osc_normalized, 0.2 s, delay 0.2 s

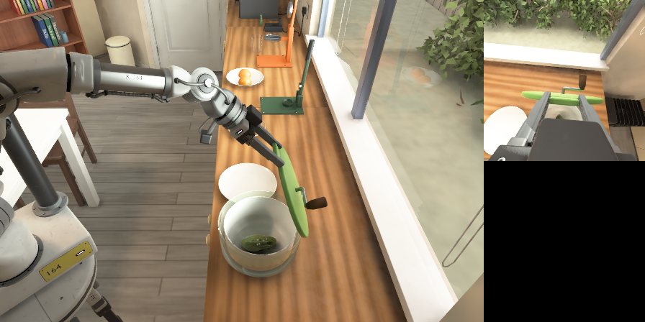R 370 554 1279, 49 49 -72, 71 -71 0, 50. Camera 731 73 1786, -53 53 -66, 71 70 0

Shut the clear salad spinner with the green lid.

[-0.143, -0.143, -0.147, 0.000, 0.000, 0.000, -0.15]
